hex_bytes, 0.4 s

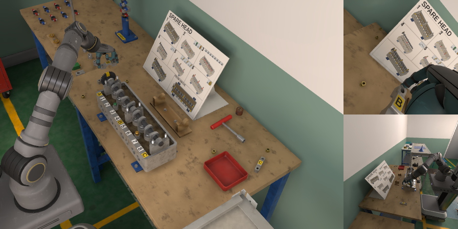R -247 929 1198, 0 100 1, 90 0 44, 44, tips 13 1 105, 13 78 106, 5 38 53. Base. Camera 1101, 1 72 70, 100 -2 0

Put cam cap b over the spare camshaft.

4118215B481D7F2790A44800800800800800800800800800800800800
